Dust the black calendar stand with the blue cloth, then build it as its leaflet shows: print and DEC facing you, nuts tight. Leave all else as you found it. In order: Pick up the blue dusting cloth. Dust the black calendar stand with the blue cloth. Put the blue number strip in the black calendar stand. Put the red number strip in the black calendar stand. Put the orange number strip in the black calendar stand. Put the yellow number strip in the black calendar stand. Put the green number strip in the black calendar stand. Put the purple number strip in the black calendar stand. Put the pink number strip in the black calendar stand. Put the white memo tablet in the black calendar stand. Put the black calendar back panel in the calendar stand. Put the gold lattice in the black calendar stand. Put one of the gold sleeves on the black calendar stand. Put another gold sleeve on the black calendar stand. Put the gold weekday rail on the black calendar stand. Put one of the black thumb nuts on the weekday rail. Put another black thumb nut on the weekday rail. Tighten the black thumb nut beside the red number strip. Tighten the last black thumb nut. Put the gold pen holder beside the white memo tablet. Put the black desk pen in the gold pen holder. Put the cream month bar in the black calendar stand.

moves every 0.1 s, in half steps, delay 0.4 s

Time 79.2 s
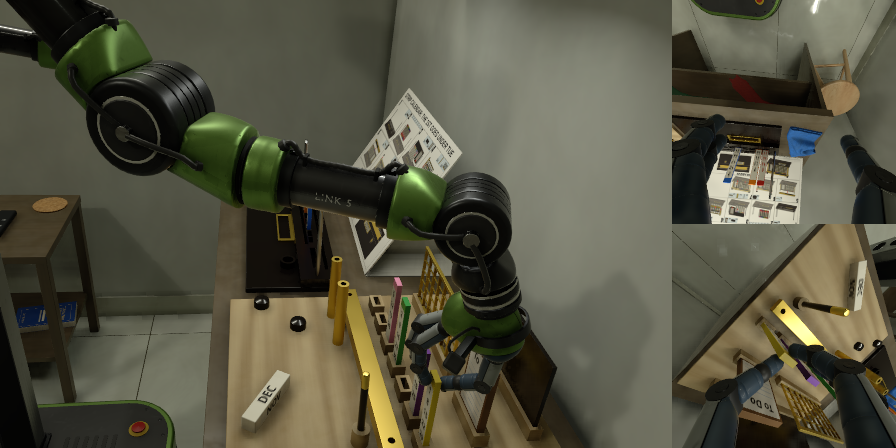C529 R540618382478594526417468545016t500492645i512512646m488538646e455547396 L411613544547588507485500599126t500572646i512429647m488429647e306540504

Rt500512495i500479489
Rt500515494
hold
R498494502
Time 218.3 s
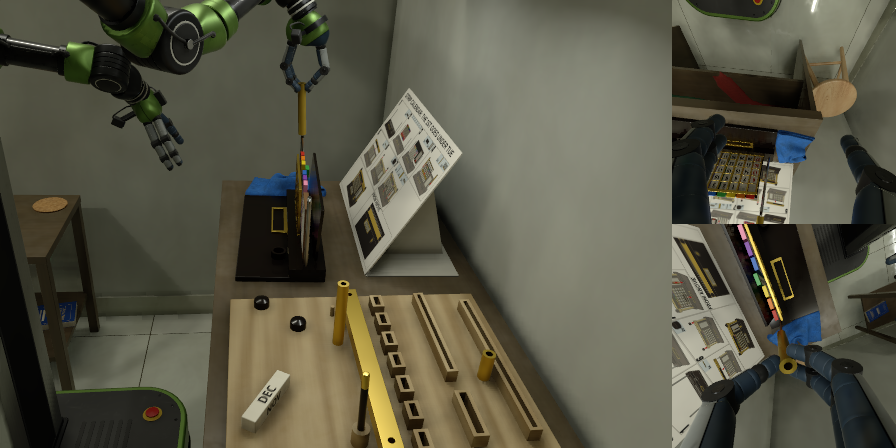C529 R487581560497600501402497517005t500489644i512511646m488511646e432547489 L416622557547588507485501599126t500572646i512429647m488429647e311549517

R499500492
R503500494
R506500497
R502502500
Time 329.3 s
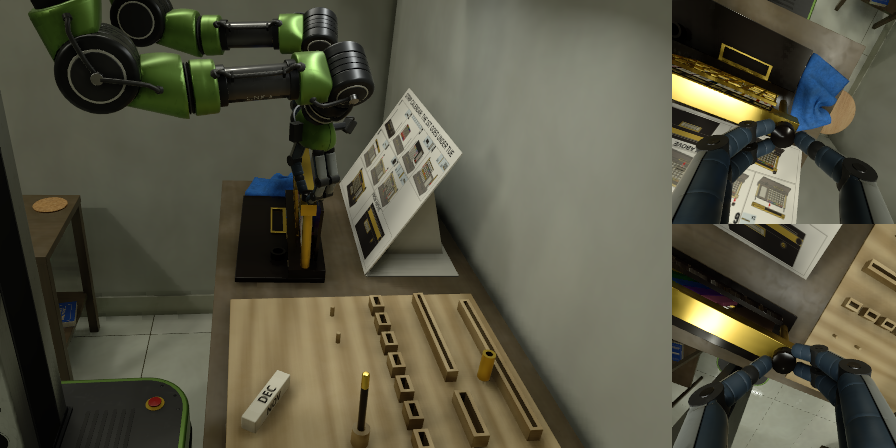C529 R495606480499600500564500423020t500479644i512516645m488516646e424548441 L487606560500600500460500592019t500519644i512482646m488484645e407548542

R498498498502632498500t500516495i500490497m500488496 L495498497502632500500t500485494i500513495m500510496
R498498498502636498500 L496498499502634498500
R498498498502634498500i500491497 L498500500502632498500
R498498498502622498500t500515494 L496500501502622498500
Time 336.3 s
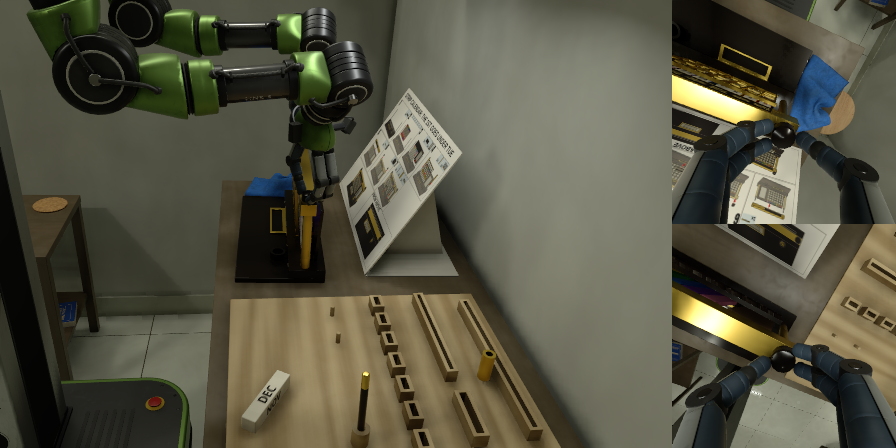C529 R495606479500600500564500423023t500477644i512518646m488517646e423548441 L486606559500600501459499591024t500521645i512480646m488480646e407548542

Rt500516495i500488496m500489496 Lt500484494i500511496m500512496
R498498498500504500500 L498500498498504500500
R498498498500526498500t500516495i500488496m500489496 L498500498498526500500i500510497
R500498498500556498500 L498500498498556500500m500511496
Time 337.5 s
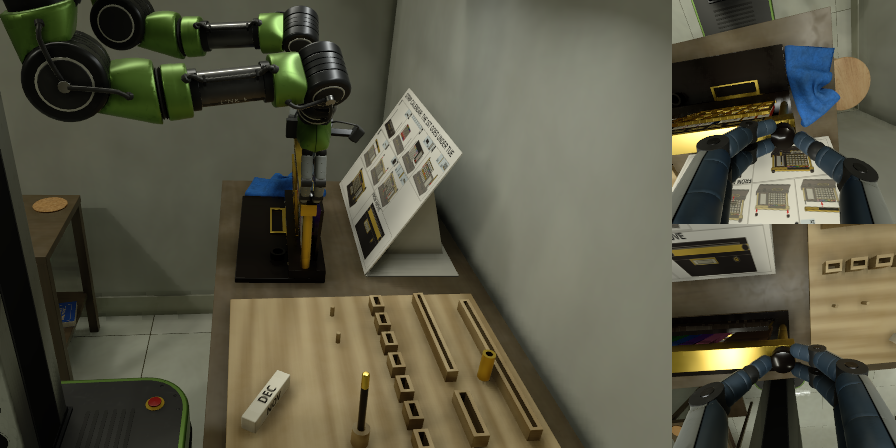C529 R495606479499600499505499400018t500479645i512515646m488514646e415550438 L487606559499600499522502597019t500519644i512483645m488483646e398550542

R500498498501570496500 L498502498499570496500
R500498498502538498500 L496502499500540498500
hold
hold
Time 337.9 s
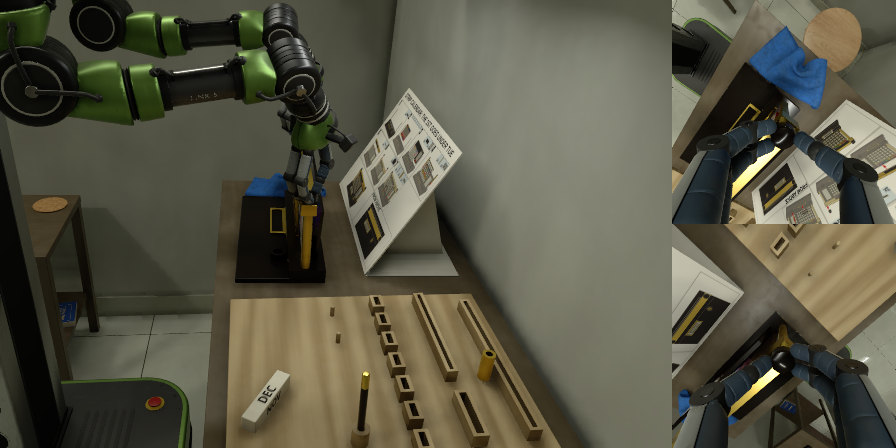C529 R495606480498600499439498420018t500479645i512515646m488515646e405552436 L487606559498600500580502560019t500519644i512484645m488483646e388552542

hold
hold
R498498498500500500500
hold
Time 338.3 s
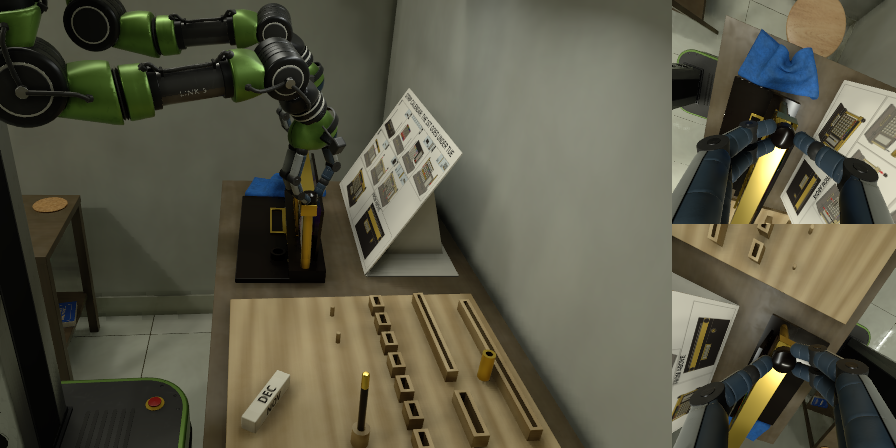C529 R495606480499600501423500437018t500480645i512515646m488515646e402552435 L487606559499600500592500540019t500519644i512483645m488483646e385552542

hold
hold
R498498498500500500500
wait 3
Rt500514495 Lt500487496
R500500498498498500500t500507498i500494498m500494498 Lt500494498i500505498m500505498
R500500498498490500500t500499500i500501500m500501500 L496500501500492500500t500501500i500499500m500499500
R500498498498454500500t500498500i500502500m500502500 L498500500500456500500t500502500i500498500m500498500
R500498500498412502500t500497500i500503500m500503500 L498500500500414500500
R500498498498378502500 L500500500500380500500
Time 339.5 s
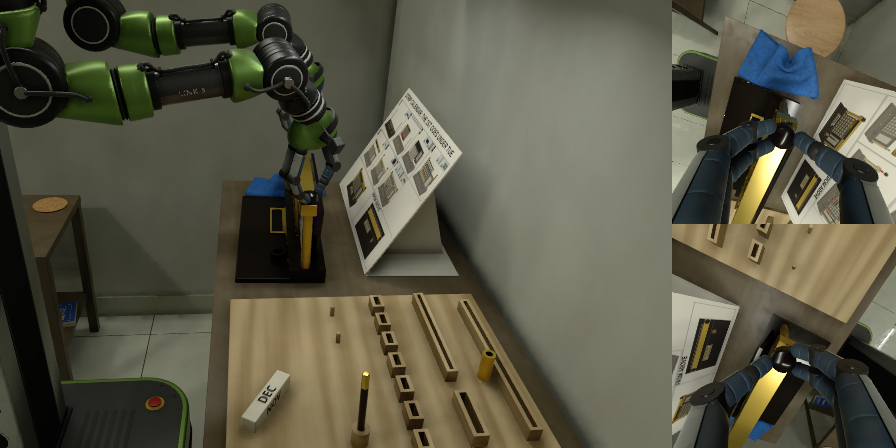C529 R495606480500600501422500438018t500480645i512516646m488515646e401552435 L487606559499600500592500539019t500519644i512483645m488483646e385552542

R500500500500362500500 L500500498500362500500
R498498500502356500500 L500498500502356500500
R498498500504354499500 L500496500502354500500t500498499
R498496500502352502500 L500496500502354500500
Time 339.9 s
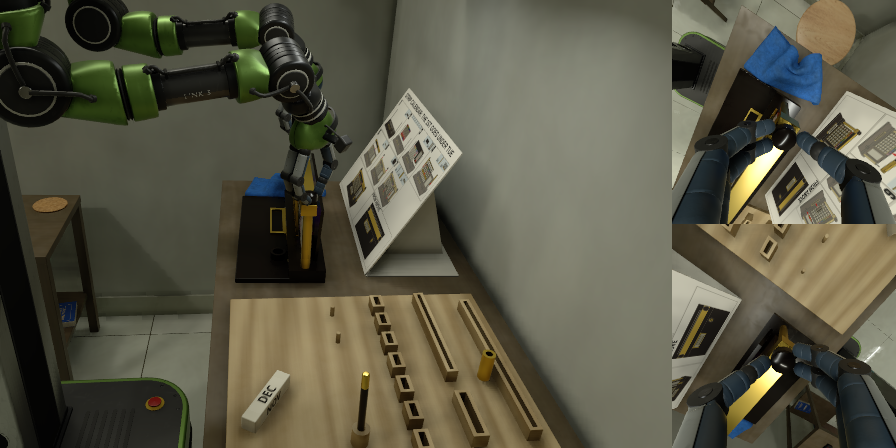C529 R495606479499600499441499420024t500477645i512518646m488518646e403552435 L486606559499600500579501562024t500522644i512482645m488481646e386552542

R498498500502360502500 L500496498502360500500
R498498500502398502500 L498498498502398502500
R498498500501440504500 L498498498502440502500t500498500
hold
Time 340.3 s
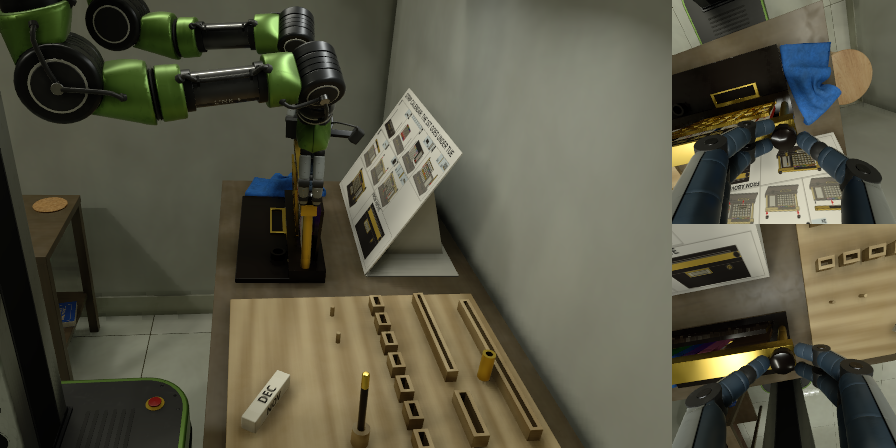C529 R495606479500600499514498401026t500476645i512519647m488519646e413551438 L486606559500600498514502599023t500522644i512482646m488481646e396551542

hold
R496498499500498500500
Rt500501500i500503500m500503500
hold
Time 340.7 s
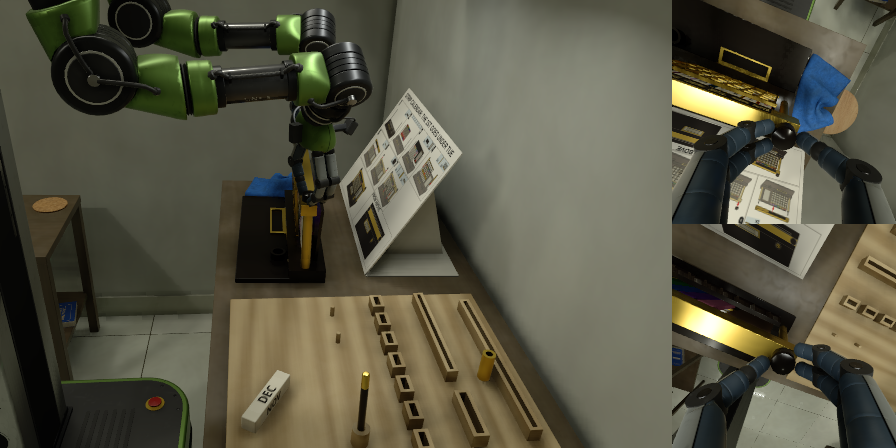C529 R495606479500600500563500422026t500476645i512519647m488519646e423548441 L487607559500600499461501592023t500522644i512481646m488481646e406548542

Rt500502501i500497500m500497500 Lt500502501i500502501m500502501
Rt500503501 Lt500499500i500501500m500501500
Rt500504500 Lt500493498i500505498m500506498
Rt500501500i500499500m500500499 L498498500t500487496i500509497m500509497
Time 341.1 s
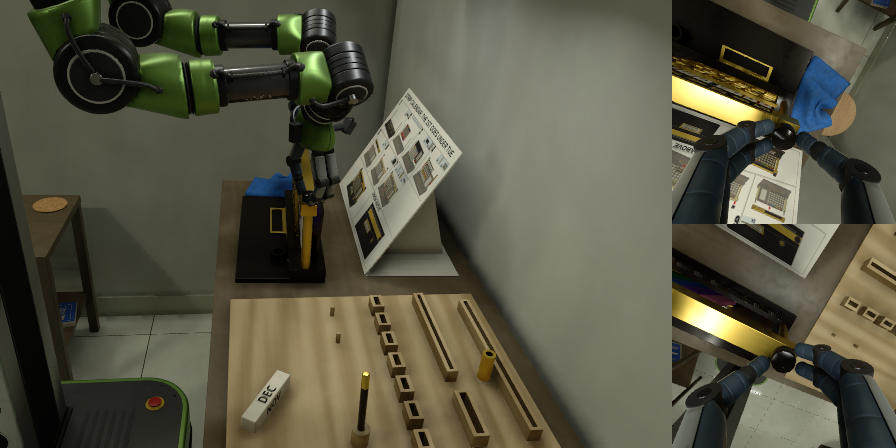C529 R495606479500600499564500423027t500476645i512520647m488520646e423548441 L486606559500600500459500591023t500521644i512481646m488481646e407548542

Rt500506497i500497498m500497498 Lt500491497i500506498m500507498
Rt500511495i500492497m500493497 Lt500490497i500507498m500507498
R500498498500504500500t500514494i500490496m500490497 L498496498500504500500m500508497
R500496498500526500500t500514495 L498496498500528500500t500490497i500508498
R500496498500556500500t500514495i500490496m500491497 L498496498500556500500m500509497
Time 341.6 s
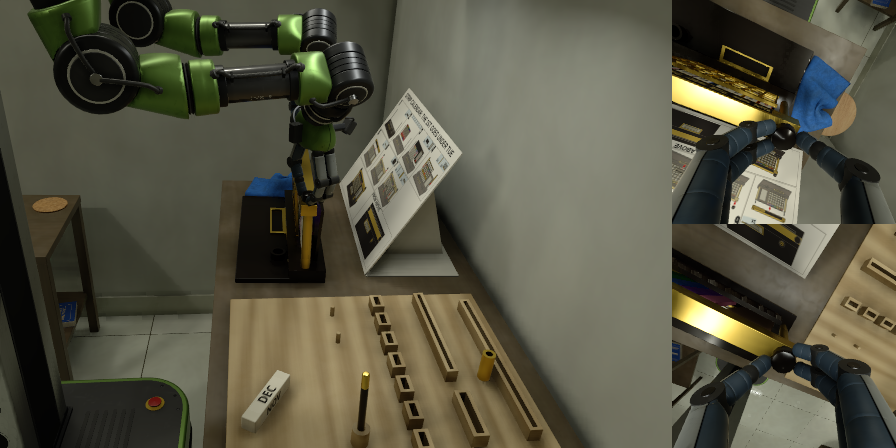C529 R495606479500600500564500423022t500478646i512518647m488517646e423548441 L486606559500600499459500591020t500520644i512483645m488483646e407548542

R500496498502588498500 L498496498502588500500t500489497
R500496498502612498500 L498496498502610498500i500509497
R498494498502626498500 L498496498502626498500m500510497
R500496498502634498500 L498496500500632498500t500487495i500510496m500511496
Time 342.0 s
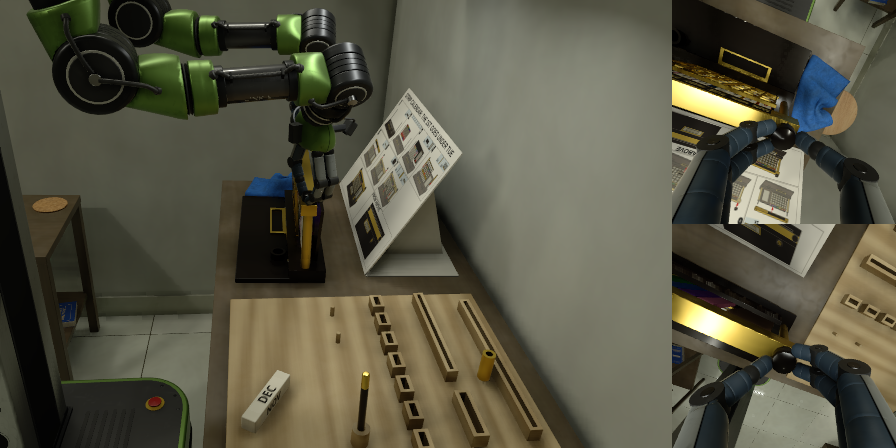C529 R495606479499600499559500419019t500480644i512516646m488515645e423548441 L486606559499600499466501594019t500520644i512483645m488484646e407548542

R500496498502636498500 L498496500500634498500t500486495i500511497m500512496
R500496500502634498500 L498496500500632498500
R498496498502622498500 L498496500502622498500
R498496498501604496500 L498496500501604496500i500510496
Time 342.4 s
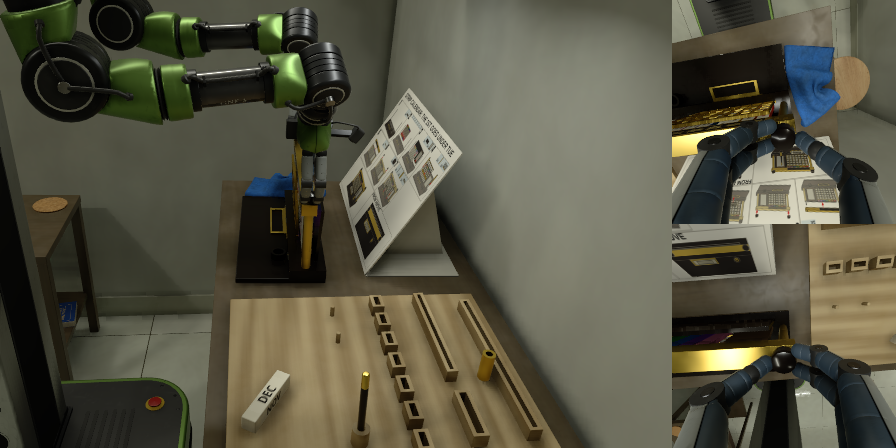C529 R495606480499600499505499400018t500480644i512516645m488515645e415550438 L487606559499600499523501597019t500520644i512484646m488484646e398550542

R498496498501572496500 L498496500501570496500
hold
hold
hold
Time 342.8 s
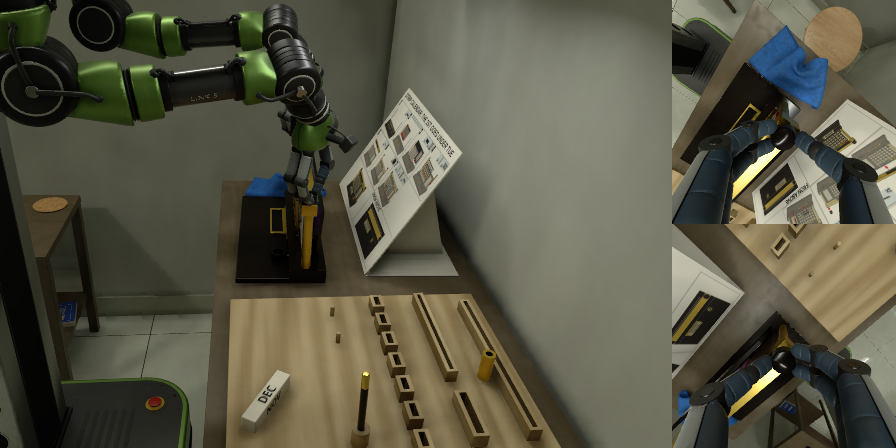C529 R495606480498600499440498420018t500480644i512516645m488515645e405552436 L487606559498600500580502560019t500519644i512484646m488484646e388552542

hold
hold
Rt500510497i500493498m500493498 Lt500490496i500508497m500509496
R498496498500492500500t500503499i500498499m500498499 L496496501500492500500t500497499i500503499m500503499
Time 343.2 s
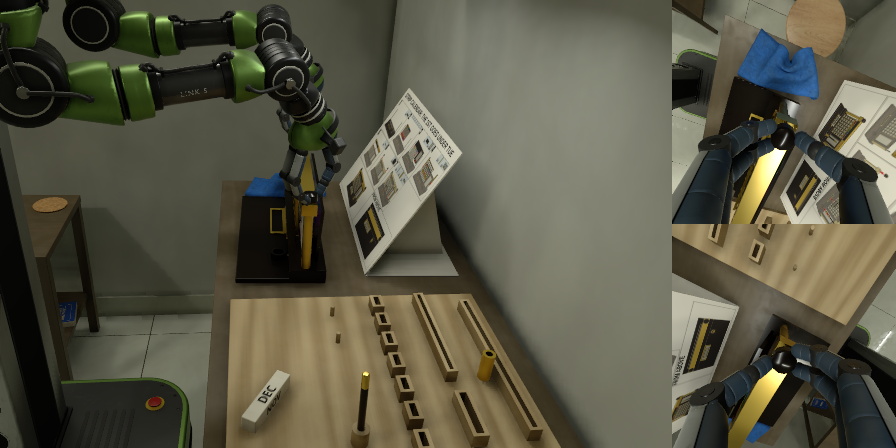C529 R495606480500600500423500437018t500480644i512516645m488515645e402552435 L487606559500600500592500540019t500519644i512484646m488484646e385552542

R498494498500456500500t500499500i500501500m500501500 L498496500500456500500t500501500i500499500m500499500
R500494498500414500500t500498500i500502500m500502500 L498496500500414500500t500502500i500498500m500498500
R500494498500380500500 L498496500500380500500t500502500i500497500m500498500
R500496498500364500500 L500498498500362500500
R498498500502356500500 L500498498502356500500
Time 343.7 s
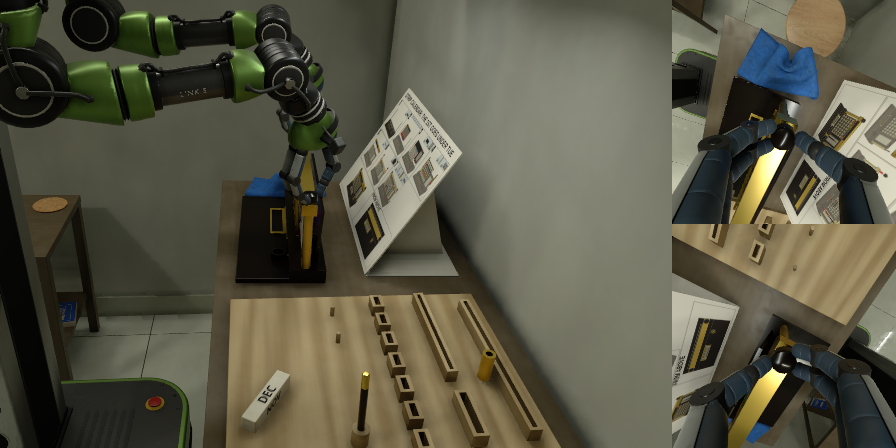C529 R495606480500600500424500435020t500479644i512517646m488516646e401552435 L487606559500600500591500542020t500520644i512484646m488483646e384552542

R498498502502354502500 L500496500502354500500
R500498500502354502500t500502499 L500496500502354500500
R500498500502360502500 L498498500502362502500i500499500m500499500
R500498500502398502500 L498498498502398502500i500498500m500497500
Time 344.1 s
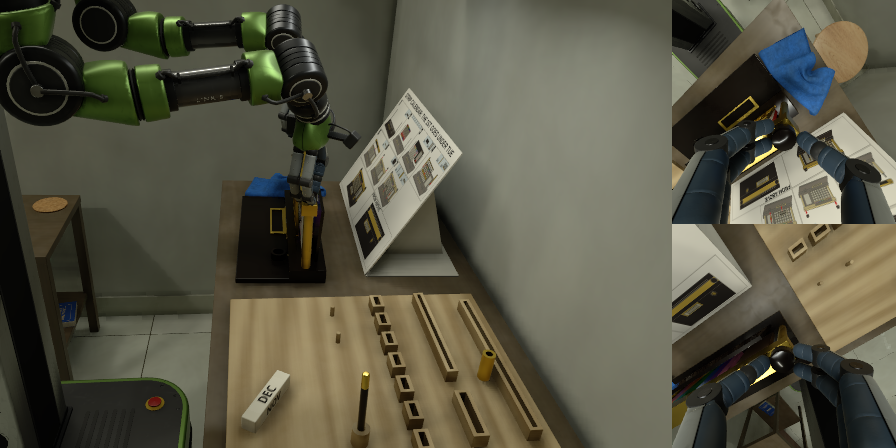C529 R495606479500600498475498403024t500477645i512518646m488517646e407551436 L486606559499600499551501586025t500523645i512481646m488481647e390552542

Rt500501500
R496498501500476502500 L496498499500476502500t500501501i500498500
R496498499
hold
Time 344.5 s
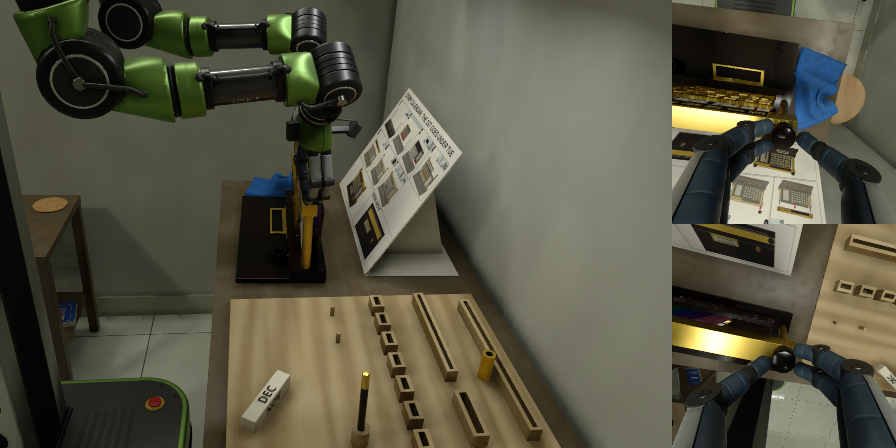C529 R495606479501600500550499413023t500477644i512519646m488517646e419549439 L487606559501600499476501597025t500522644i512480646m488480647e402549542

L498498500
Rt500501501i500502501m500499501 Lt500496500i500503500m500504500
Rt500502501 Lt500495500i500504500m500505500
Rt500500501i500499500m500500501 Lt500495500m500505500
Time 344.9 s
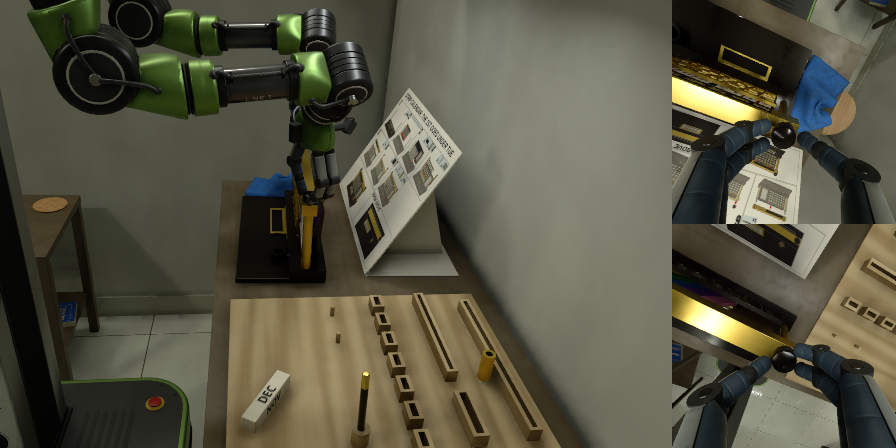C529 R495606479500600500564500423023t500478644i512519646m488518646e423548441 L486606559500600500460500592029t500523645i512478646m488478647e407548542

Rt500506498i500494498m500496498 Lt500499500i500499500m500501500
Rt500507497i500493498m500495498 Lt500494498i500503499m500504499
Rt500505498i500496499m500496498 Lt500488495i500509497m500509497
R498498498500504500500t500506498i500495499m500496499 L498498498500504500500t500486494i500510497m500510496
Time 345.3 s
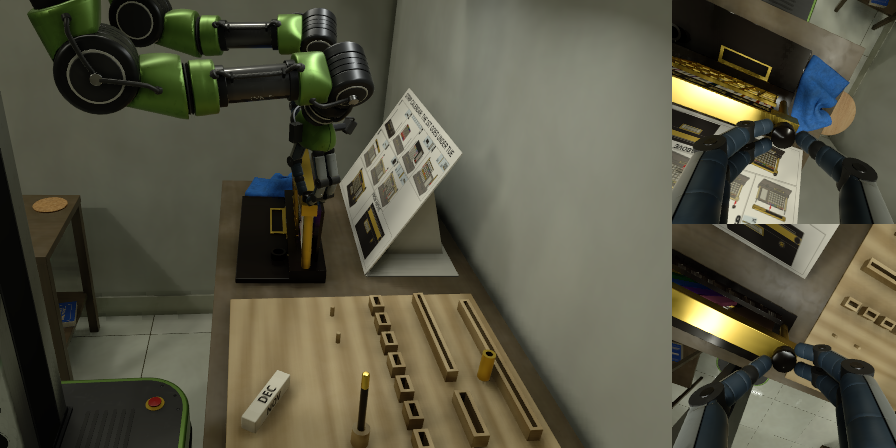C529 R495606479500600500564500423023t500478645i512520646m488518647e423548441 L487606559500600500460500592023t500521646i512480646m488481647e407548542

R500496498500526500500t500507497i500494498m500494498 L498498498500526500500t500489496i500507498m500508497
R500496498500554500500t500508497i500493498 L497496496500554500500t500488496i500508498m500509497
R500496498500588500500t500510497i500492498m500492498 L495496497500588500500t500487495i500509497m500510496
R500496498500612500500t500511496m500491497 L495496497500612498500t500486495i500510497m500511496
R500496498500626498500t500512496i500491497 L496496499500626498500t500484494i500511496m500512496
R498496498500632498500t500513496m500491497 L498496498500632498500
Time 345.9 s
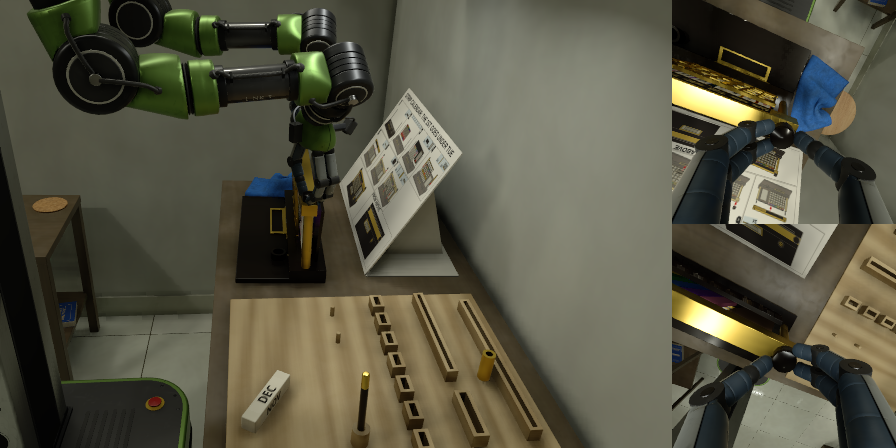C529 R495606479500600500561500421020t500480644i512517646m488517646e423548441 L486606559499600500463500593019t500518645i512482646m488483646e407548542

R498498498502634498500t500514495i500490496m500490496 L498496498500634498500i500511496
R498498500502632498500t500515495i500489496m500489496 L498496500502632498500m500513495
R498498498502620498500 L498498500502622498500
R498498498502602498500 L498498500501604496500
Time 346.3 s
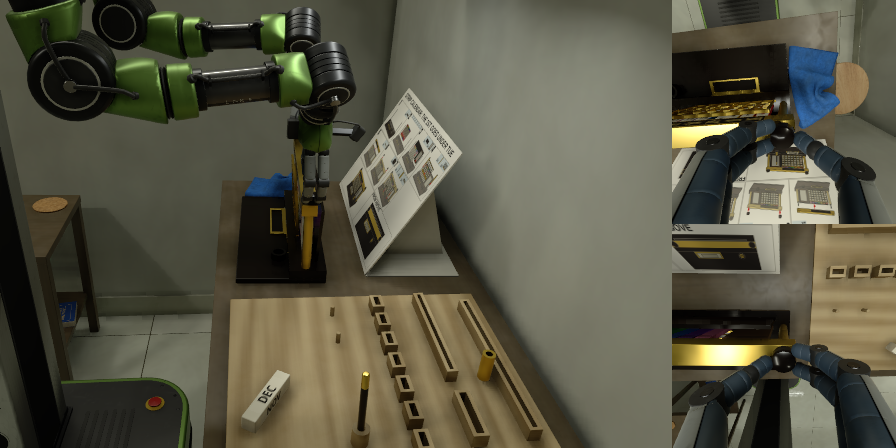C529 R495606479499600499513499401019t500480644i512516646m488516646e415550438 L486606559499600499514501599019t500518645i512482646m488483646e398550542

R498498498502570498500 L498498500501572496500
hold
R498498498500516498500
hold
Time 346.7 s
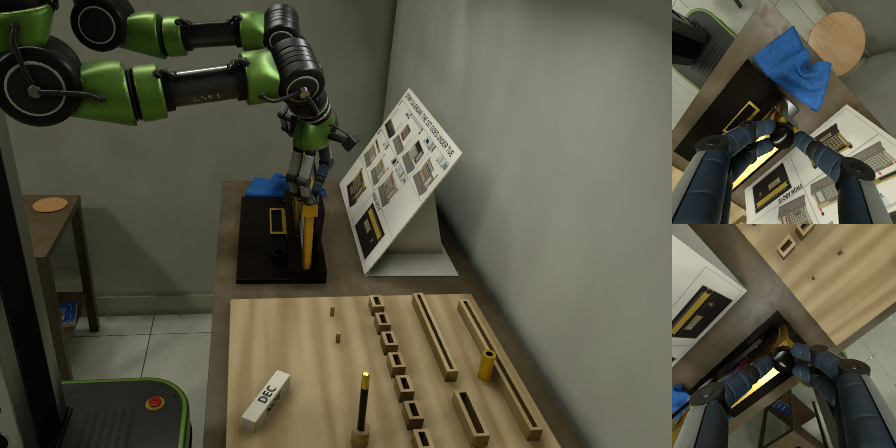C529 R495606479498600499445499416018t500480644i512516646m488515646e405552436 L486606559498600499575502566019t500518645i512482646m488483646e388552542

hold
hold
Rt500511496i500492497m500492497 Lt500489496i500509497m500510496
R498498498498492500500t500504499i500497499m500497499 L496498501500492500500t500496499i500503499m500503499
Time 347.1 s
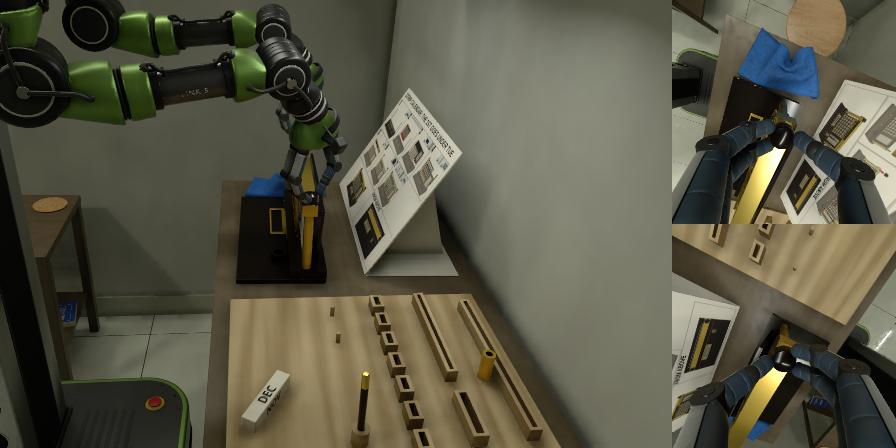C529 R495606479499600501423500437018t500480644i512516646m488515646e402552435 L487606559500600500592500540019t500518645i512482646m488483646e384552542

R498498498498454500500t500499500i500501500m500501500 L496496503500456502500t500501500i500499500m500499500
R498498500498412500500t500498500i500502500m500502500 L498496502500414502500t500502500i500498500m500498500
R498500498500378500500t500498500i500502500m500502500 L498498500500378500500t500502500i500497500m500497500
R498500498500362502500 L500498498500362500500
R498500500502356502500 L500498500502356498500i500499500
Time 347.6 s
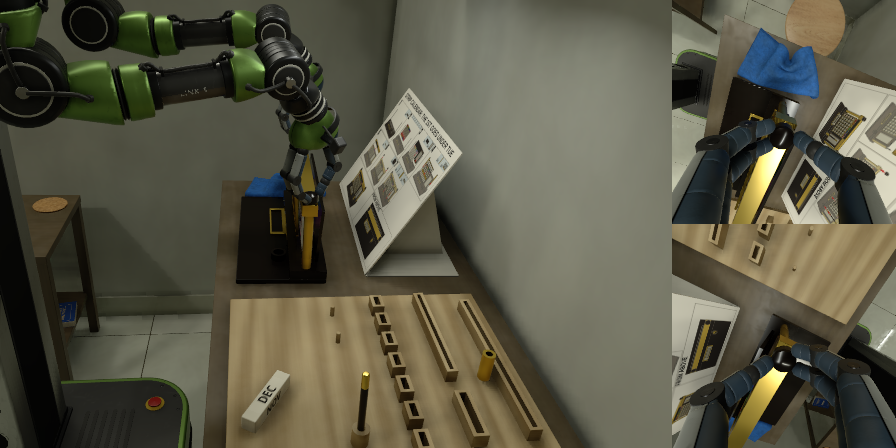C529 R495606479500600500422500437019t500480644i512516646m488516646e402552435 L487606559500600500592500540019t500518645i512482646m488482646e384552542

R498498500502354502500 L500496500502354500500
R500498500502352502500t500501499 L500496500502352500500
R500498500502360502500 L500496500502360502500
R500496500502398502500 L498498500502398502500
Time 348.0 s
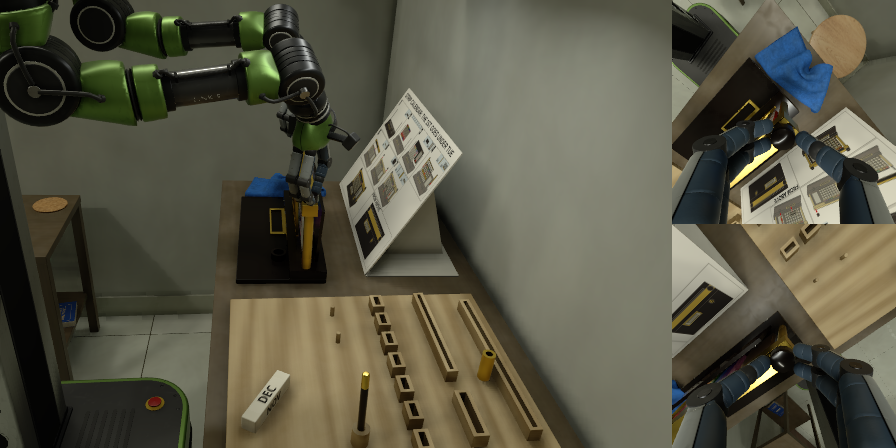C529 R495606479499600498465498406024t500477645i512519646m488518646e407551436 L486606559499600499559501581025t500521645i512480646m488479647e390552542

R498496500502440502500t500501500 L498498500502440502500
hold
hold
hold
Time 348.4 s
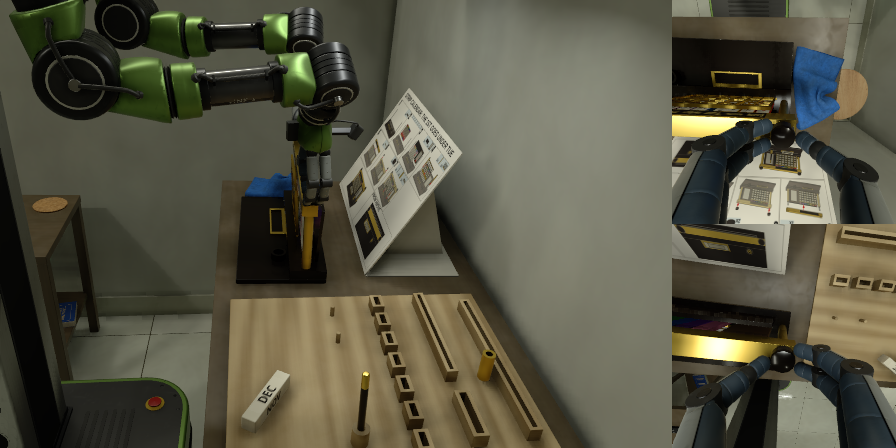C529 R495606479500600499542499409024t500477644i512519646m488518646e419549439 L486606559501600499484501599026t500521645i512479646m488479647e402549542

L498498498
hold
L497498496
R498500500 L495498495
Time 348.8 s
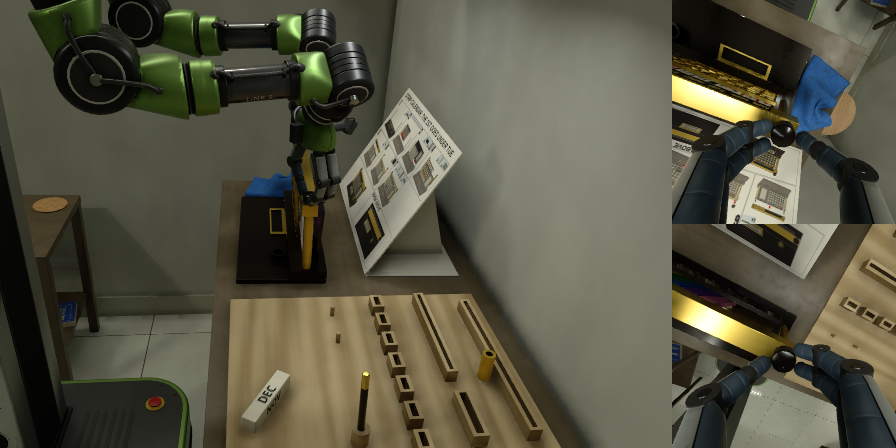C529 R495606479500600500564500423024t500477644i512519646m488518646e423548441 L486606559500600500459500591026t500521645i512479646m488479647e407548542

hold
Lt500500499
hold
hold
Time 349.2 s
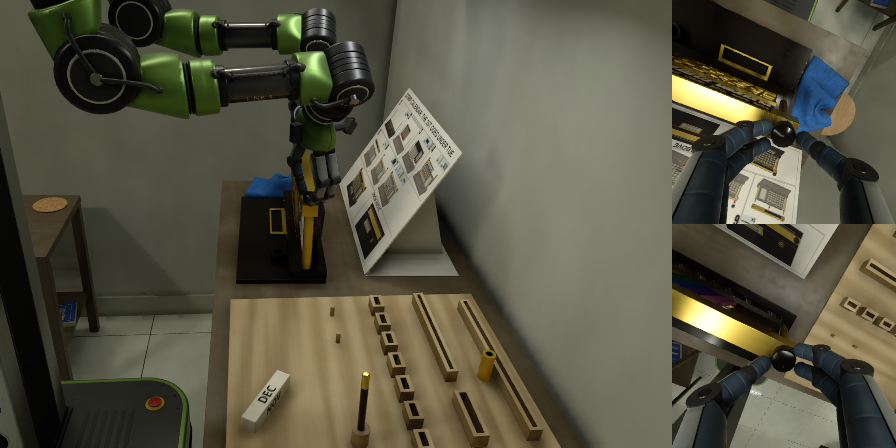C529 R495606479500600500564500424024t500477644i512519646m488518646e424548441 L486606559500600500459500591026t500521645i512479646m488479647e407548542

hold
Lt500499500
Rt500501501i500498500m500499500 Lt500502501i500503501m500504500
Rt500502501 Lm500505500
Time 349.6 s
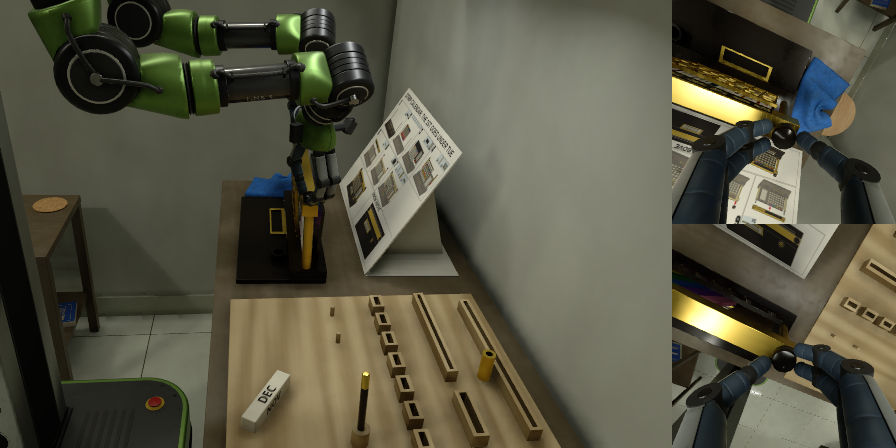C529 R495606479500600500564500423024t500478644i512519646m488518646e424548441 L486606558500600500459500591027t500522644i512479646m488479647e406548542

Lt500502501i500504501
Rt500501500i500499500 Lt500495499i500502499m500502499
Rt500507497i500494498m500494498 Lt500489497i500506498m500506498
Rt500513495i500490497m500490497 Lt500483494i500510496m500511496
R498498498500504500500t500515494i500488496m500488496 L498500500500504500500t500486495m500510496
R500498498500528500500i500488496 L498498500500528500500t500487495i500509496m500511496
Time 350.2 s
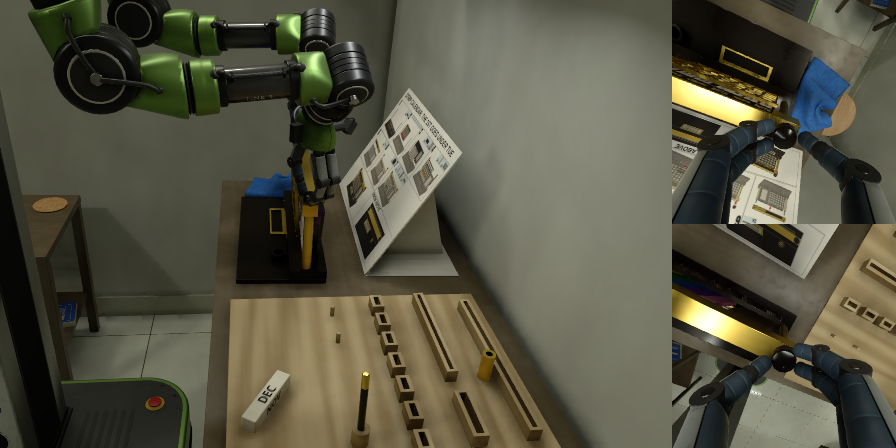C529 R495606479500600500564500423022t500478645i512518646m488518646e424548441 L486606558500600500459500591025t500524645i512482647m488482647e407548542

R500498498500556500500t500514495i500488496m500489496 L498498498500556500500t500487496i500510497m500512496
R500498498500588500500i500488496 L498498498500588500500i500510496
R500498498500612500500 L498498498500610500500
R500498498500626500500 L498498500500626500500t500486495
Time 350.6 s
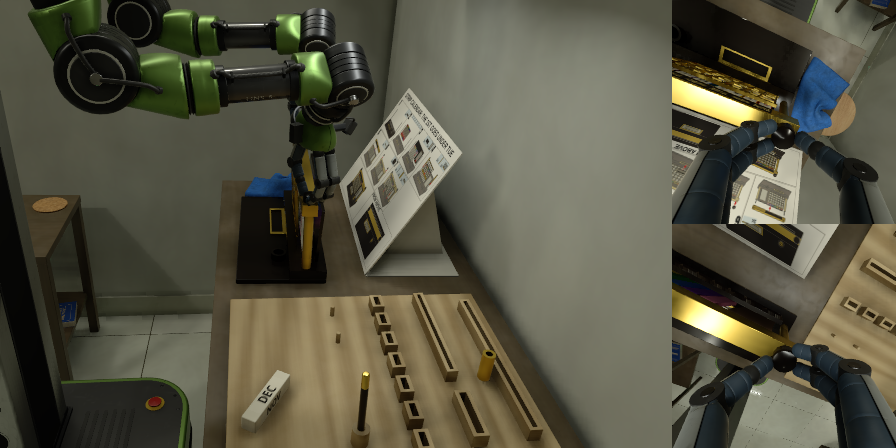C529 R495606479500600500564500423019t500480644i512517646m488516646e424548441 L486606559500600500460500592019t500520644i512484646m488483646e406548542

R500498498500632500500 L498498500500632500500t500485494i500510496m500512495
R500498498502634498500 L498500500500634500500
R500500498502634498500 L498500498502632498500
R500500498501622496500 L498500498502622498500
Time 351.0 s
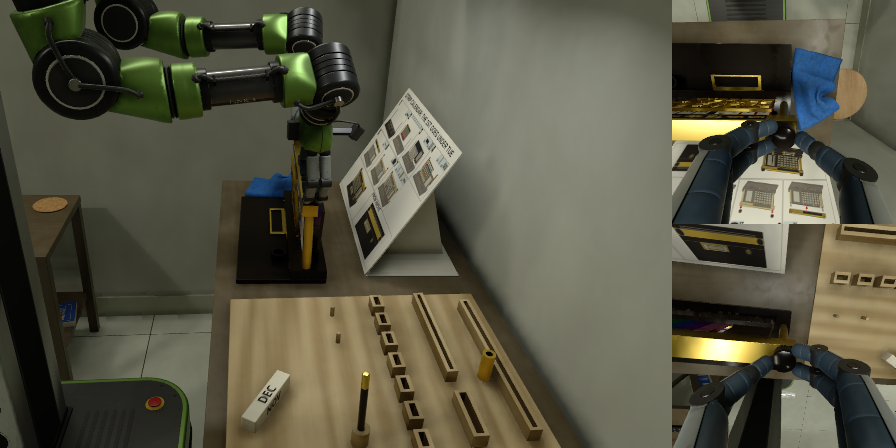C529 R495606479499600499523499403018t500480644i512516646m488515646e418549439 L486606559499600499505501600019t500520644i512485646m488484646e400550542

R500500498501604496500 L496500499501604496500
R500498498501570496500 L498500498499570496500
R499498496502540498500 L498500498500538498500
hold
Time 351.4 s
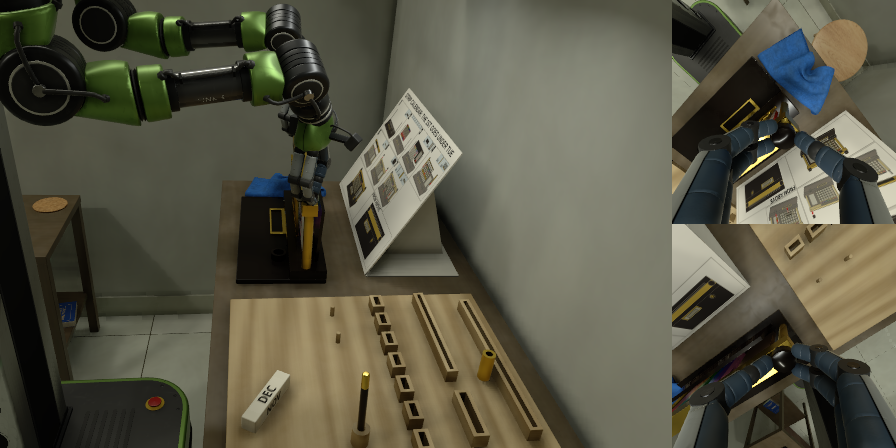C529 R495606479498600500453499412018t500480644i512516646m488515646e407551436 L486606559498600500569501572018t500519644i512485646m488484646e390552542

R499500496
hold
hold
R498498498500500500500
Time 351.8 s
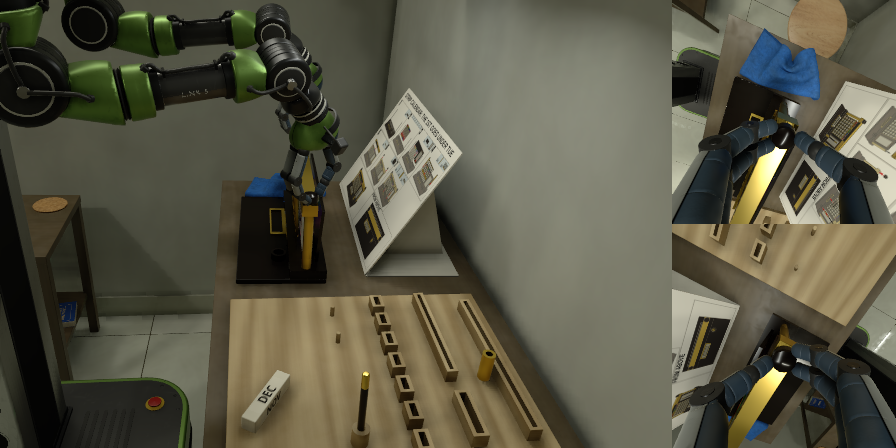C529 R495606479499600501423500436018t500480644i512516646m488515646e402552435 L486606559500600501591500541018t500519644i512485645m488484646e384552542

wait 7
Rm500491497 Lt500486496m500512496
Rt500507498i500494498m500495499 Lt500493498i500505498m500506498
R499500496498492500500t500499500i500501500m500501500 L498500498500492500500t500501500i500499500m500499500
R500500498498456500500t500498500i500502500m500501500 L498500498500456500500t500501500i500498500m500498500
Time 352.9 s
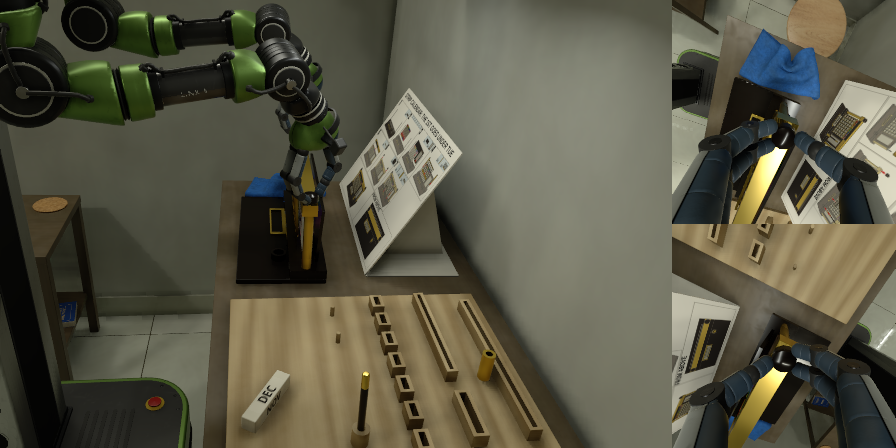C529 R495606479499600501422500437018t500480644i512516646m488515646e402552435 L486606559499600501591500540018t500519644i512485645m488484646e384552542

R500500498498414500500t500498500i500502500m500502500 L500500500500416500500t500502500i500498500m500498500
R500500498500380500500 L500500500500382500500
R500498498500362500500 L500498500500364500500i500499500
R498498500502356500500 L500496498502356500500t500499499
R498496500502354500500 L500496500502354500500
R498496500502354500500 L500496500504354499500
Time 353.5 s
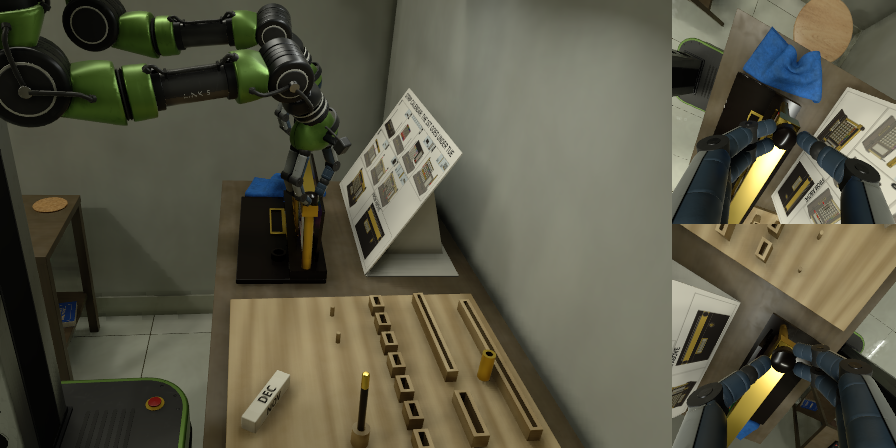C529 R495606479499600500435499424023t500477644i512518646m488517646e403552435 L486606559499600500583501556023t500523645i512483646m488482646e386552542

R500496500502360502500t500502500 L500496500504362499500
R500498500502398502500t500502499 L498496498502398502500t500499500
Rt500502499
R498498500500476502500t500502499 L498498500500476502500
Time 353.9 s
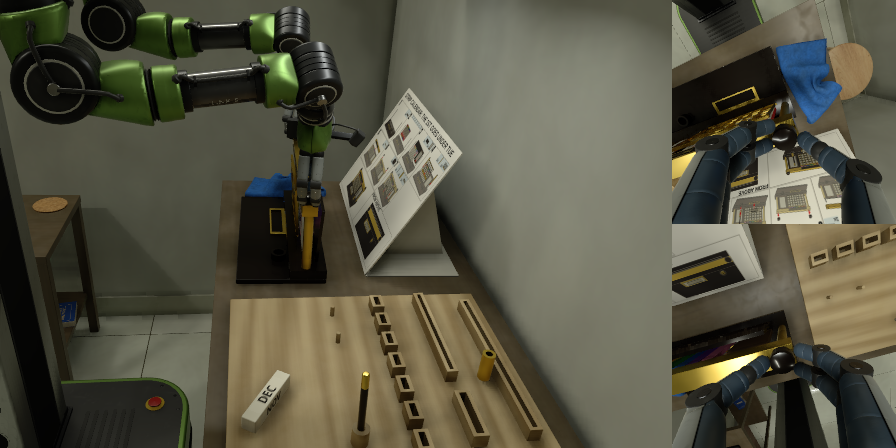C529 R495607479500600498514498401025t500476645i512519646m488518646e416550438 L486607558499600498513502599024t500523644i512482646m488481646e399550542

hold
hold
L498498498
Rt500497501i500498500m500499500 Lt500499501i500501501m500499500
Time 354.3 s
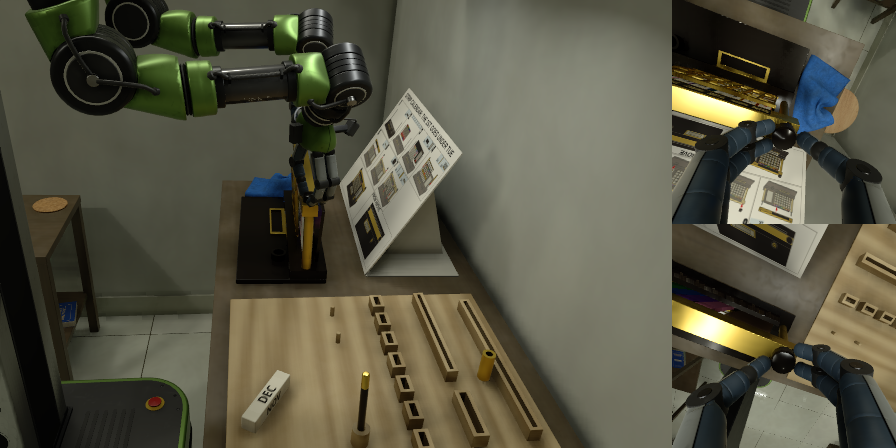C529 R495606479500600500561500421024t500477644i512519646m488518646e423548441 L486606559500600500463500593024t500522644i512482646m488481646e406549542

Rt500503500i500496499m500496499 Lt500498501
Rt500508498i500492498m500493498 Lt500501502
Rt500510497m500492497 Lt500497499i500502499m500504499
Rt500510497i500492497m500492497 Lt500493497i500506498m500507498
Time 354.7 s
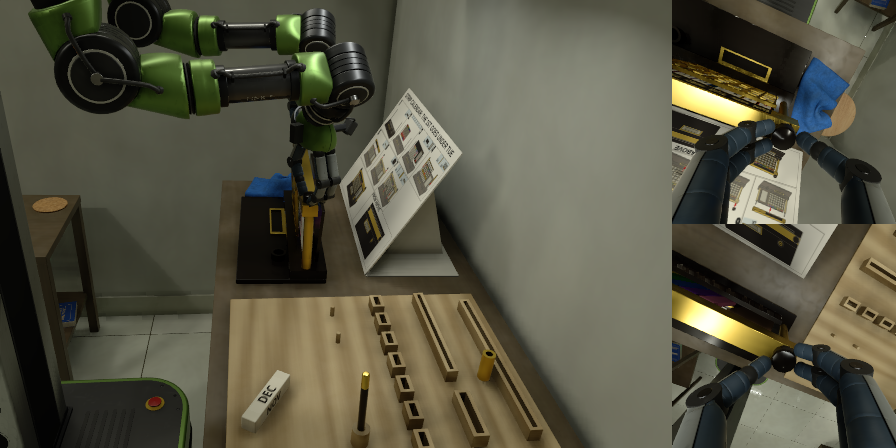C529 R495606479500600499564500423023t500478644i512519646m488518646e424547441 L486606559499600500460500592024t500522644i512482646m488481646e407548542

Rt500510497 Lt500494497i500504498m500505498
R498498498500504500500m500492497 L498498500500504500500t500493498i500506498m500506499
R498498498500526500500t500510497i500492497 L498498500500526498500t500492498i500507498m500507499
R498498498502556500500m500491497 L498498500500554498500t500490497i500508498m500509498
R498498498502588498500i500491497 L498498500500588498500
R498498498502612498500t500511496 L498498500500612498500t500489497i500509497m500509497
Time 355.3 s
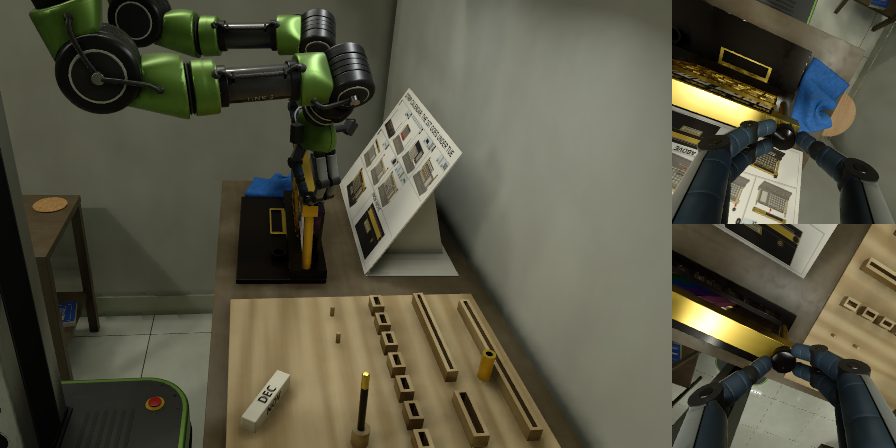C529 R495606479499600499564500423019t500479644i512516646m488516646e424547441 L486606559499600500460500592021t500521644i512484646m488482646e407548542

R500496498500626498500t500512496i500491497m500491497 L500498500500626498500
R500498498500632500500t500514495i500490496m500489496 L500498500502632498500t500489496m500510497
R500498500502634498500 L500498500502632498500t500487495i500510496m500511496
R500498498502632498500 L500498500502632498500t500485495i500511496m500512496
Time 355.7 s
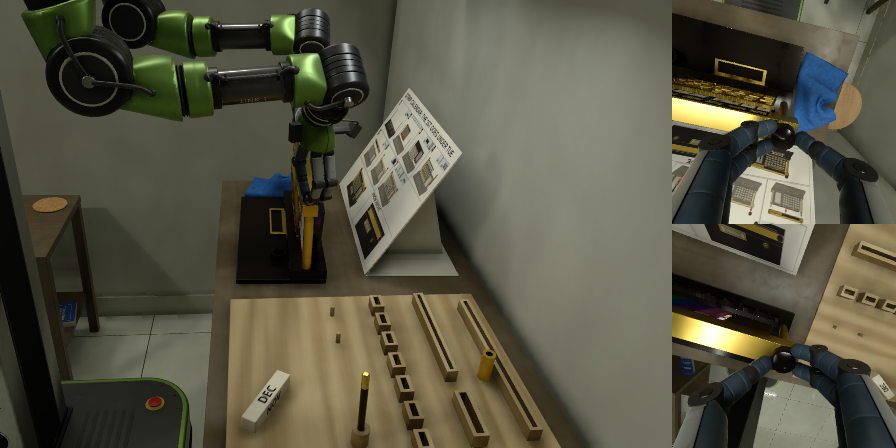C529 R495606479499600500538500407019t500479644i512516645m488515645e418549439 L486606559500600499489501599020t500520644i512484646m488483646e400550542

R500498498501622496500i500490497 L498498498502620498500
R500498498501604496500 L498498498501604496500t500486495
R500498498501570496500 L498498498499570496500i500511496m500513495
hold
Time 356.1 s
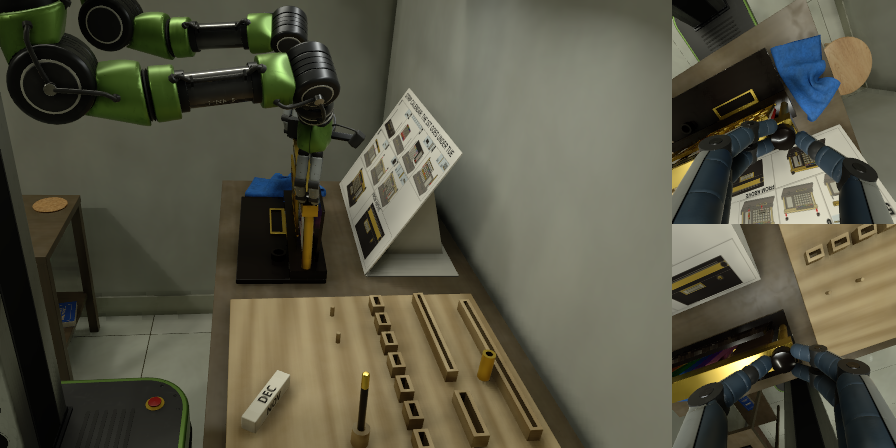C529 R495606479498600499477499403019t500479644i512515645m488515645e409551437 L486606559499600499549501587019t500520645i512484646m488483646e391551542

hold
L498498498500504500500
hold
hold
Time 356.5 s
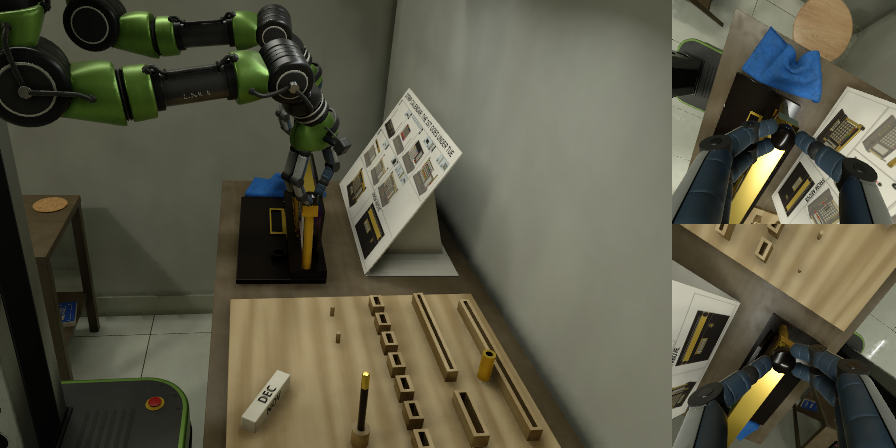C529 R495606479499600500427500432019t500479644i512516646m488515645e402552435 L486606559500600500589500546019t500520645i512485646m488483646e384552542

hold
hold
L497498496
hold
